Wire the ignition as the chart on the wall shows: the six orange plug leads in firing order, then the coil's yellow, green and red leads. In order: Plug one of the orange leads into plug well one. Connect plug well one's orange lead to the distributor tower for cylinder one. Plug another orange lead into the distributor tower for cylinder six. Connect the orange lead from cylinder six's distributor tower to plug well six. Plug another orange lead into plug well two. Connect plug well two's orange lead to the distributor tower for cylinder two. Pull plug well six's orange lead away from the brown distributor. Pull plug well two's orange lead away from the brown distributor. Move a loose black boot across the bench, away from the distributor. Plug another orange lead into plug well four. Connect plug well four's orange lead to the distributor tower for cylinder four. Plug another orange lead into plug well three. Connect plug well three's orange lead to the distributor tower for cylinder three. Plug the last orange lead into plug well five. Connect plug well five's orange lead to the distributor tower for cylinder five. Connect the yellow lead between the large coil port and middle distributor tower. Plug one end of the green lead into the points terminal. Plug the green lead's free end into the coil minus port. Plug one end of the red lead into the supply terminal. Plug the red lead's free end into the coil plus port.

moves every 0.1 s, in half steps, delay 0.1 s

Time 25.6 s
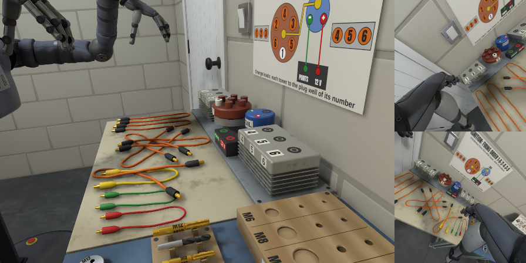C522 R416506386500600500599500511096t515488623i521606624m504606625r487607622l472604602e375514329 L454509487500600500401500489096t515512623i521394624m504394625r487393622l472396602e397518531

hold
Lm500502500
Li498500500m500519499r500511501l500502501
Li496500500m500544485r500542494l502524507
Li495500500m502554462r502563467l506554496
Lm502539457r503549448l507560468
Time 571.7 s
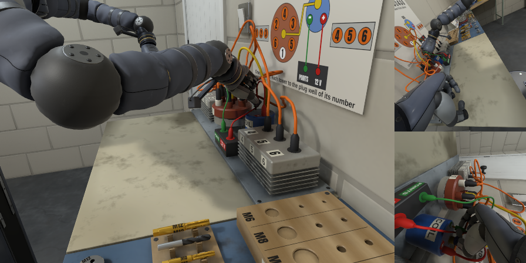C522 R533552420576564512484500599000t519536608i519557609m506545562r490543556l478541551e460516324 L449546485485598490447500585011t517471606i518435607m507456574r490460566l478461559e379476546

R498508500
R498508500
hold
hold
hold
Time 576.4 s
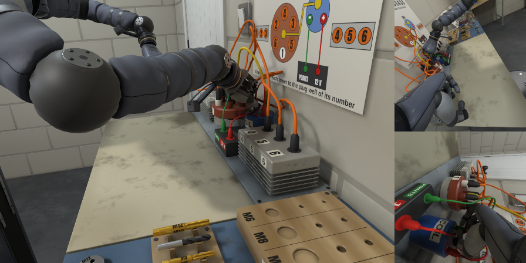C522 R531554419575565512484500599006t518532607i518562607m507543571r490540564l479539558e458517322 L450546485485598490447500585011t517471606i518435607m507456574r490460566l478461559e379476546

R478494487t500500499m499501506r500501502
R481492484500500500500i500501500m499502506r500501500
R484490478m500502504
R484490478i500499500
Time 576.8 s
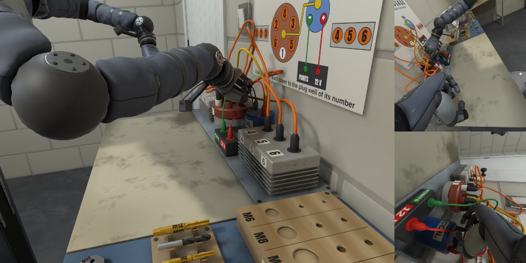C522 R527552416575565512484500599009t517531606i517566608m506544577r490540567l478539559e456516317 L450546485485598490447500585011t517471606i518435607m507456574r490460566l478461559e379476546

R485492476i500498500m500500499
R483492476m500500498
R485492476i500498500
R491496486m500499498
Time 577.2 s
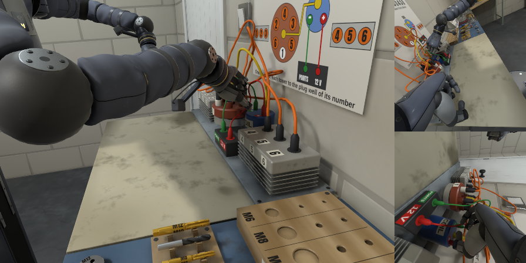C522 R523550411575565512484500599008t518531606i518564608m506544576r490540566l478539559e453515312 L449546485485598490447500585011t517471606i518435607m507456574r490460566l478461559e379476546

hold
hold
hold
hold
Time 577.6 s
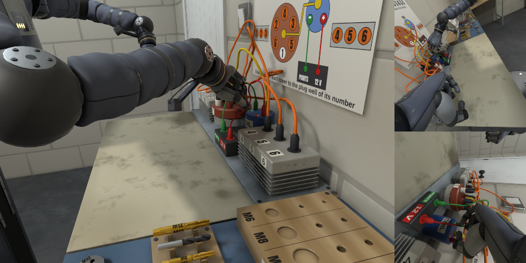C522 R523550410575565512484500599007t518531606i518563608m506543575r490540566l478539559e453515311 L449546485485598490447500585011t517471606i518435607m507456574r490460566l478461559e379476546

R474498488t500498500i500502500
R449494479
R437496480
R435498488500502500500
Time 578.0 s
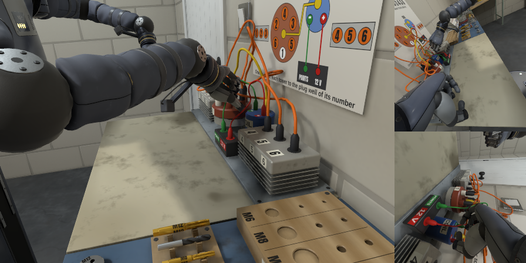C522 R516549407575565512484500599009t518529606i518565608m506543575r490540566l478539559e448515306 L450546485485598490447500585011t517471606i518435607m507456574r490460566l478461559e379476546

R438506503500506500500
R445510519500510500500
R458516534500514500500
R473520541500518500500
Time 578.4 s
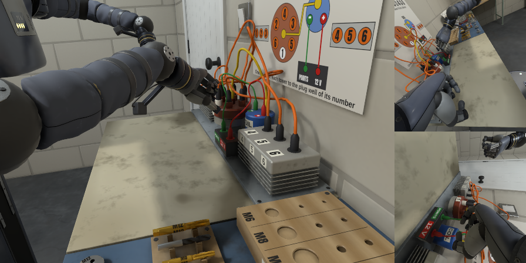C522 R503551409576565508490500599010t518529606i518565608m506543575r490540566l478539559e443523308 L449546485485598490447500585011t517471606i518435607m507456574r490460566l478461559e379476546

R492528537500516500500
R510534529500514500500
R523540517
R529540508500504500500
